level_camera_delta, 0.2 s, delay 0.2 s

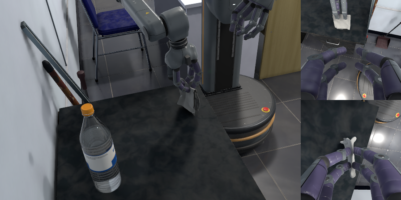R 68 694 959, 12 99 5, 90 -13 42, 0, tips 22 -6 176, 22 12 176, -22 10 176, -22 -7 176. L 292 577 1119, -53 81 -23, -40 0 92, 23, tips 22 21 176, 22 -21 176, -22 -21 176, -22 21 176. Camera 817, -6 62 79, 100 10 0

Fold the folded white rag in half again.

R491511496514500472500t500534478i500453468m500452467r500547466 L500500500500500500499t500500500i500500500m500500500r500500500
